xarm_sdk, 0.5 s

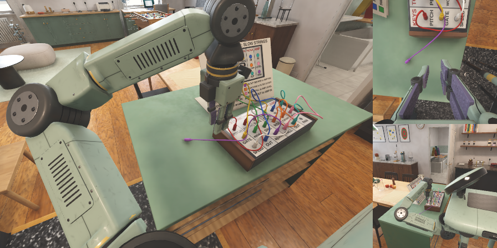R 476 -249 185, 1 -9 -100, -99 -12 0, 24. Base. Head -26 43. Camera 231 -36 469, 66 -32 -68, -44 -90 0
arm.set_servo_cartesian([476.0, -249.0, 184.8, -179.9, -5.3, -83.2])
arm.set_gripper_position(169)
base.move(0.0, 0.0, 0.0)
head.move(-25.8, 42.8)

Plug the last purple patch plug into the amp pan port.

arm.set_servo_cartesian([578.6, -215.6, 112.2, -180.0, 1.2, -117.6])
